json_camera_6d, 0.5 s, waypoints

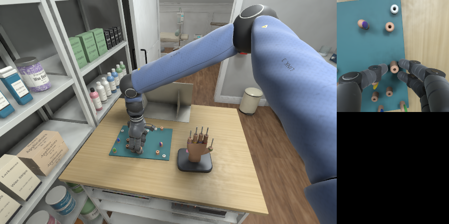R -145 180 809, -1 82 57, -28 55 -79, 22, tips 0 -23 177, 15 22 178, -15 22 178. Camera 1569, 0 -79 -62
{"arm": {"position": [-0.145, 0.180, 0.809], "rotation": [0.959, 0.171, -0.224, -0.282, 0.546, -0.789], "gripper": 0.022, "thumb": [0.000, -0.023, 0.177], "index": [0.015, 0.022, 0.178], "middle": [-0.015, 0.022, 0.178]}}

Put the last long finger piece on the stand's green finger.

{"arm": {"position": [-0.145, 0.179, 0.809], "rotation": [0.959, 0.172, -0.225, -0.282, 0.545, -0.789], "gripper": 0.006, "thumb": [0.000, -0.014, 0.177], "index": [0.015, 0.013, 0.178], "middle": [-0.015, 0.014, 0.178]}}
